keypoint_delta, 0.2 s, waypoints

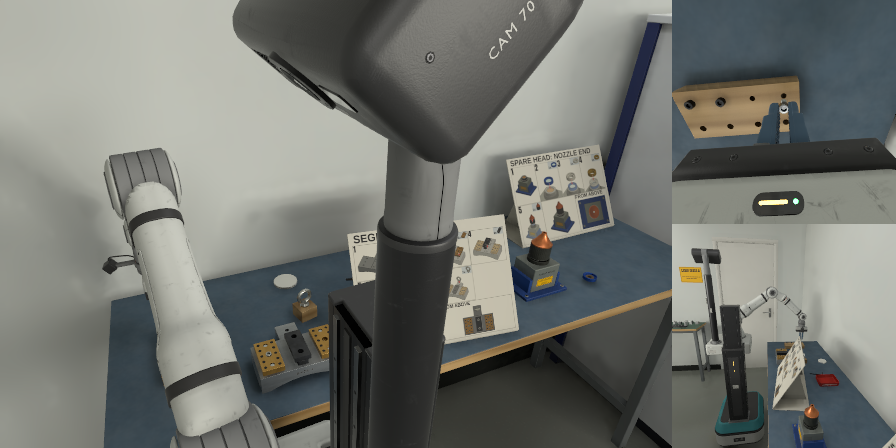R -432 716 892, 0 100 1, -38 -1 93, 10. Base. Camera 806, 0 47 88, 100 0 0

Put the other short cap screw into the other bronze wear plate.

R517496498496500509504500490
